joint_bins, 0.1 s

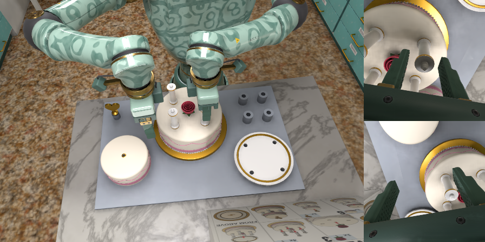R joints 110 50 -87 96 143 -126 7, 508 -275 216, 0 -1 -100, -100 10 0, 80. L joints 97 -15 -75 58 125 -128 16, 490 -123 170, 1 0 -100, 98 -18 1, 44. Torso joints 303. Base. Camera 895 -255 784, -53 9 -84, 26 96 -6

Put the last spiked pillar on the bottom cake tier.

128 128 128 128 128 128 128 185 128 128 128 128 128 128 128 113 128 128 128 128
